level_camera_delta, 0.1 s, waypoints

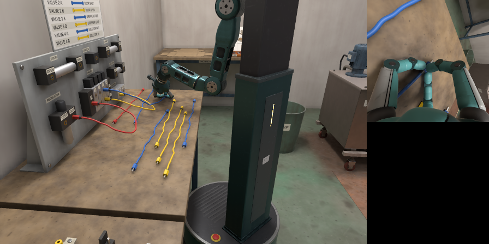R -112 477 1428, 14 74 65, 93 -33 18, 7, tips 0 -14 139, 4 2 136, -16 9 138. Base. Camera 1290, -1 42 91, 100 2 0

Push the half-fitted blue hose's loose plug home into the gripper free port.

R501501499500500500493t500504496i498499500m505495496 B500500500
